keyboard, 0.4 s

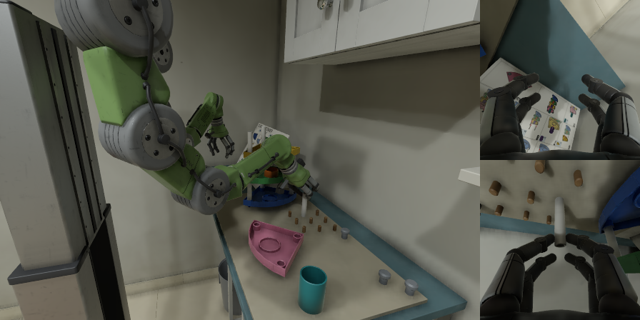R 245 366 796, 55 74 38, -57 0 82, 14, tips 18 -14 147, 18 16 147, -18 15 147, -18 -14 146. L -91 310 1130, 11 98 17, -84 0 55, 66, tips 18 41 147, 18 -41 147, -18 -41 147, -18 41 147. Base. Camera 478, 0 29 96, 100 0 0

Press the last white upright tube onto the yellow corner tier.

R> r1 x14 thumb 0 30 -18 index 0 -39 -27 middle 0 -38 -25 ring 0 39 -26
